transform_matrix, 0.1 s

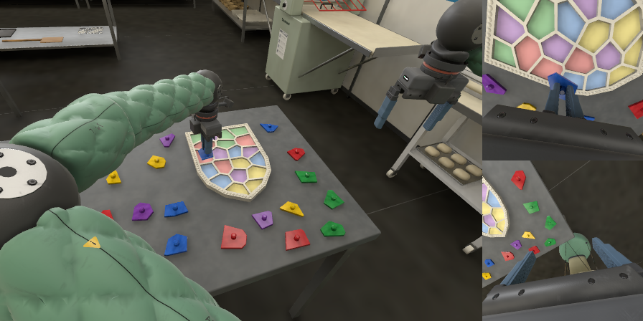R 638 69 307, 0 0 -100, 0 -100 0, 110. L 776 534 85, -1 0 -100, -87 -49 0, 13. Base. Camera 178 482 615, 72 -7 -69, -3 -100 8
right matrix: 1.000 0.000 -0.002 0.638 0.000 -1.000 -0.003 0.069 -0.002 0.003 -1.000 0.307; gripper: 0.110
left matrix: 0.486 -0.874 -0.005 0.776 -0.874 -0.486 0.004 0.534 -0.006 0.002 -1.000 0.085; gripper: 0.013
base: 0.000 0.000 0.000

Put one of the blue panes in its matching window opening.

right matrix: 1.000 0.000 -0.002 0.638 0.000 -1.000 -0.002 0.069 -0.002 0.002 -1.000 0.307
left matrix: 0.408 -0.913 -0.006 0.804 -0.913 -0.408 0.004 0.494 -0.006 0.004 -1.000 0.083; gripper: 0.009
